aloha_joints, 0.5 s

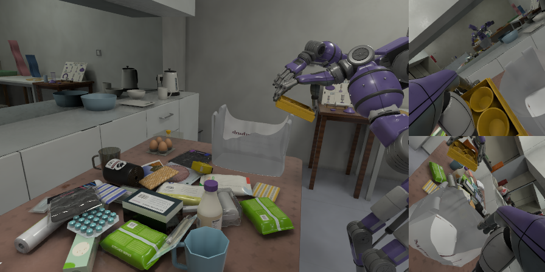R joints 82 85 -45 127 84 -56 -18, 467 -279 334, 38 -17 -91, 58 81 9, 96, tips 15 -12 123, 21 106 124, 4 106 125, -13 107 122. L joints 68 27 -35 133 20 -100 41, 507 79 314, 33 -6 -94, -93 16 -34, 96, tips 15 21 119, 21 -112 121, 4 -110 124, -12 -109 121. Torso joints 446. Base. Camera 725 924 465, 8 -95 -31, -99 -10 4
[1.190, 0.465, -0.604, 2.314, 0.353, -1.745, 0.712, 1.00, 0.015, 0.021, 0.119, 0.021, -0.112, 0.121, 0.004, -0.110, 0.124, -0.012, -0.109, 0.121, 1.437, 1.484, -0.779, 2.208, 1.473, -0.971, -0.313, 1.00, 0.015, -0.012, 0.123, 0.021, 0.106, 0.124, 0.004, 0.106, 0.125, -0.013, 0.107, 0.122, 0.446, 0.000, 0.000, 0.000]

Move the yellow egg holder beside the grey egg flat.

[1.192, 0.463, -0.605, 2.313, 0.352, -1.747, 0.712, 1.00, 0.012, 0.009, 0.122, 0.021, -0.102, 0.126, 0.005, -0.104, 0.125, -0.012, -0.103, 0.123, 1.436, 1.485, -0.780, 2.207, 1.475, -0.967, -0.316, 1.00, 0.015, -0.012, 0.123, 0.021, 0.106, 0.124, 0.004, 0.106, 0.125, -0.013, 0.107, 0.122, 0.446, 0.001, -0.091, 0.090]
